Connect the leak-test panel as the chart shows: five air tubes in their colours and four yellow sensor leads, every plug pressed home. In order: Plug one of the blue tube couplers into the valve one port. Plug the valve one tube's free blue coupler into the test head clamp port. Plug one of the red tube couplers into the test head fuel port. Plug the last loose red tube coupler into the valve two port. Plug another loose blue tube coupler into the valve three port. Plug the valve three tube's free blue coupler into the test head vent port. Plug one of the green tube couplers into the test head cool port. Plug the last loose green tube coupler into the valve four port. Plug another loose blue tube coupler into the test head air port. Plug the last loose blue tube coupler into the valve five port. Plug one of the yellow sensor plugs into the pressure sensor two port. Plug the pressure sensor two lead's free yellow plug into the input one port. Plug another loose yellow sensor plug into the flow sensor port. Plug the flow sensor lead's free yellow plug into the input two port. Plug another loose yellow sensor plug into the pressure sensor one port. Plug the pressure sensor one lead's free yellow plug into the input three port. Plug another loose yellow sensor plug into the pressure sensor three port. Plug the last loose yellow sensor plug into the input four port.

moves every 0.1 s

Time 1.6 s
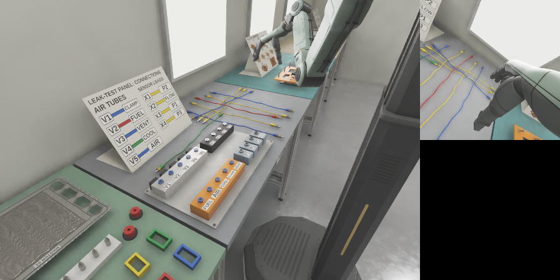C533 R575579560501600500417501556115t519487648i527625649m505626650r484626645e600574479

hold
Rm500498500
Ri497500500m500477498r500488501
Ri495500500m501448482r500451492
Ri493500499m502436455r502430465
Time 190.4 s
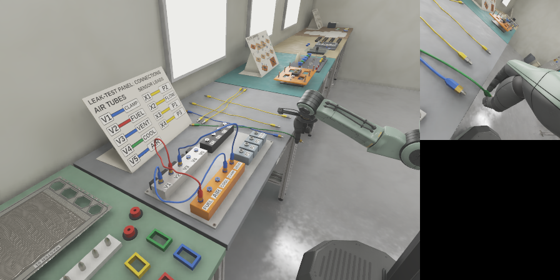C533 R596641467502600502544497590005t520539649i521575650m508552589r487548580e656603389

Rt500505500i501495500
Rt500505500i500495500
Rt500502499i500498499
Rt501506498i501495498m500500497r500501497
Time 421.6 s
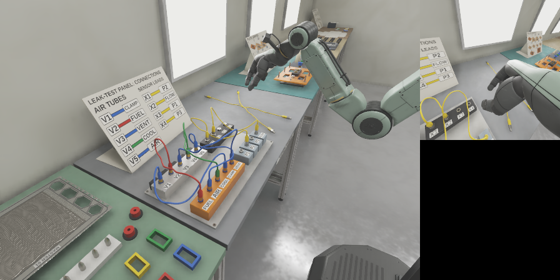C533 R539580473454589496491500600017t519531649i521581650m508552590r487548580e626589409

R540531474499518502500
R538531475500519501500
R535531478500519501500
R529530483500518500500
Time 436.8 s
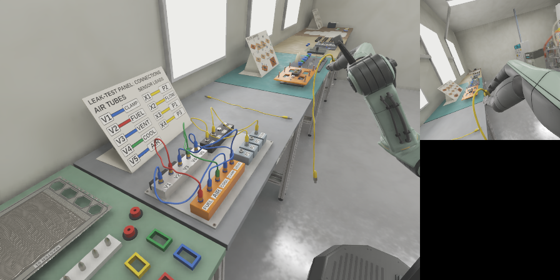C533 R598555436477545586585466541000t519541648i522566650m508554576r487552568e651601378

R479543481498485500500
R478542480497485501500
R477541479497485501500
R475538477496485501500
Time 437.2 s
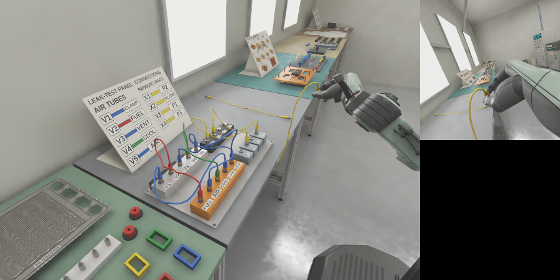C533 R589572428460546579575467557000t519541648i522566650m508554576r487552568e665603379

R472534476494485501500
R468529474493486501500
R465526474492487502500
R462525479490488502500
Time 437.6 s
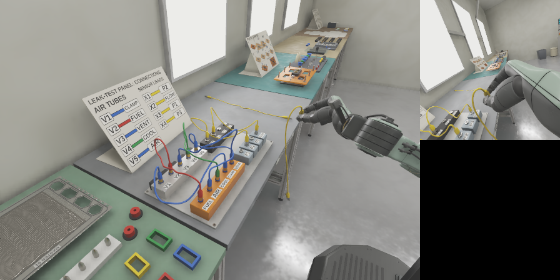C533 R575586417444550565562473574000t519541648i522566650m508554576r487552568e665603379

R459526487488488501500
R458526501486489500500
R458525513484490500500
R461522518485491501500
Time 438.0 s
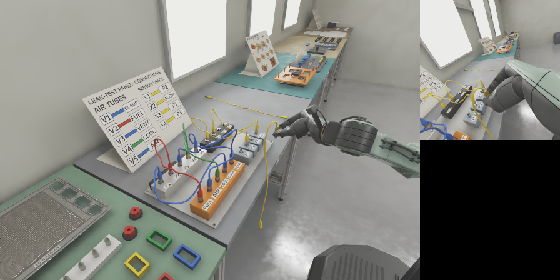C533 R554601414433561542548492587000t520541648i522566650m508554576r487552568e659603378

R465520518487493501500
R474514514490495501500
R484507509493497501500
R493503505
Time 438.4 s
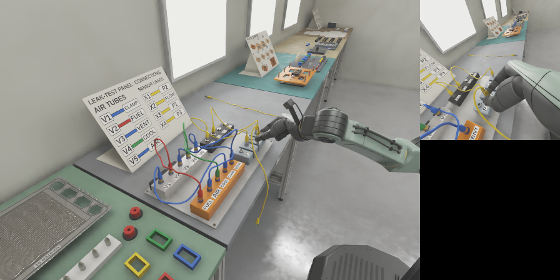C533 R542608420429565527541507591000t520541648i522566650m508554576r487552568e653602379

hold
hold
hold
R499499500
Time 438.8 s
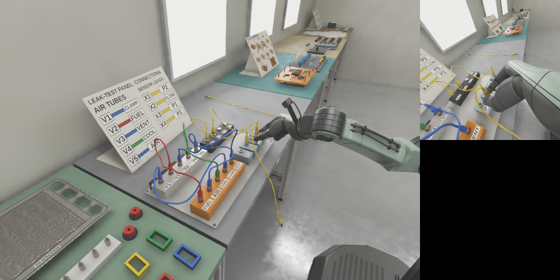C533 R542608420429565526541508591000t520541648i522566650m508554576r487552568e653602379

hold
hold
hold
hold
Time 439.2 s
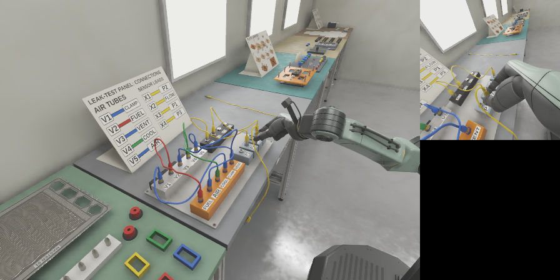C533 R541608420429565527541508591000t520541648i522566650m508554576r487552568e653602379

hold
hold
hold
hold
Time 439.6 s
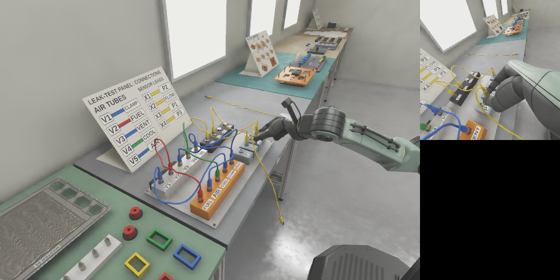C533 R541608420429565527541508591000t520541648i522566650m508554576r487552568e652602379

hold
hold
R498500501
R487503505502499500500
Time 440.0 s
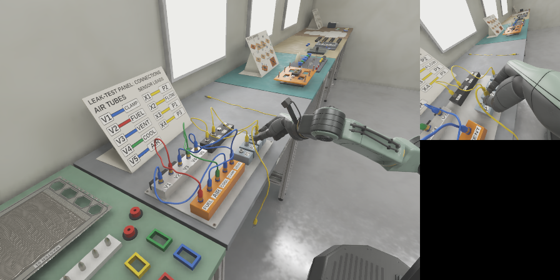C533 R541608420429565527541508591000t520541648i522566650m508554576r487552568e652602379

R476507509504499500500
R474511510505500500500
R478514508504501500500
R488517505502500500500
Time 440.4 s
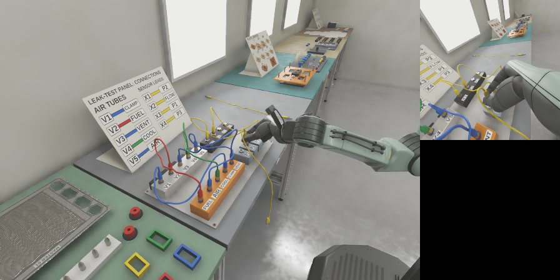C533 R531613425429564531541502591000t520541648i522566650m508554576r487552568e645600380

R496517502
R500511500
hold
hold
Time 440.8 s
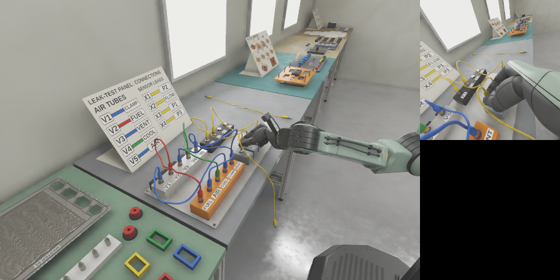C533 R530617425429563531540501592000t520541648i522566650m508554576r487552568e645600380

hold
hold
hold
R500501501
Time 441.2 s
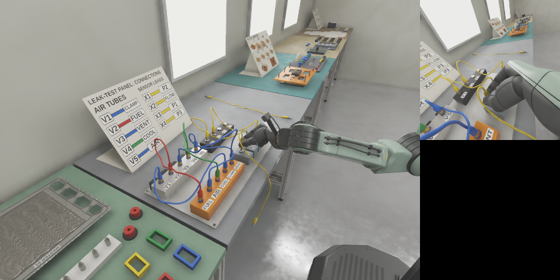C533 R530617425429563530540501592000t520541648i522566650m508554576r487552568e645600380

R500503501
R500504500
R501504500
R501505500
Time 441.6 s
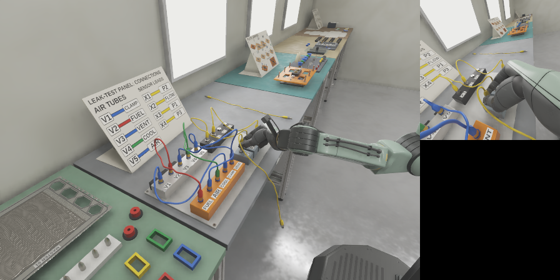C533 R530619425429563530540501592000t520541648i522566650m508554576r487552568e645600380

R500506500
R499506500
R499506500
R499507500
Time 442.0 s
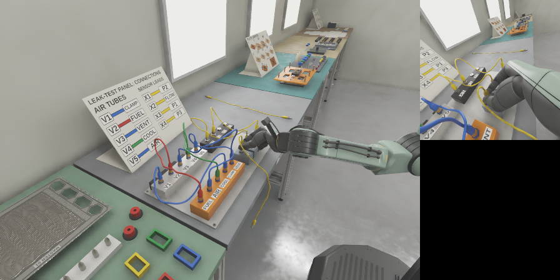C533 R530621426429563531540501592000t520541648i522566650m508554576r487552568e645600380

R500506500
R500499500
Rt502527490i505473488
hold
